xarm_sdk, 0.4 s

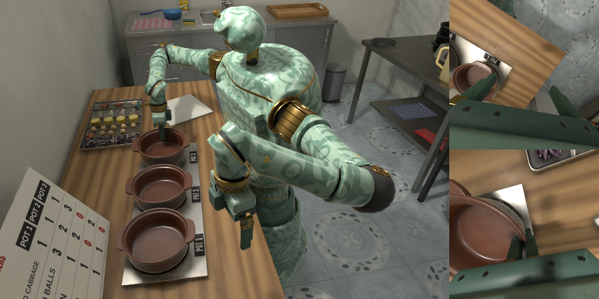R 368 -251 68, 2 5 -100, -34 -94 -5, 8. L 400 421 253, 0 0 -100, 0 100 0, 110. Base. Camera 613 823 794, -35 -72 -60, -89 45 -1
right.set_servo_cartesian([368.4, -251.4, 67.7, -177.2, -0.1, -20.1])
right.set_gripper_position(60)
left.set_servo_cartesian([400.1, 420.8, 253.1, -180.0, -0.1, -179.9])
left.set_gripper_position(850)
base.move(0.0, 0.0, 0.0)

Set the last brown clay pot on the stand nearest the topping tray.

right.set_servo_cartesian([366.5, -248.3, 63.1, -175.3, 0.0, -21.4])
right.set_gripper_position(0)
left.set_servo_cartesian([399.7, 420.9, 253.2, -180.0, 0.0, -179.9])
base.move(-0.1, 0.0, 0.0)
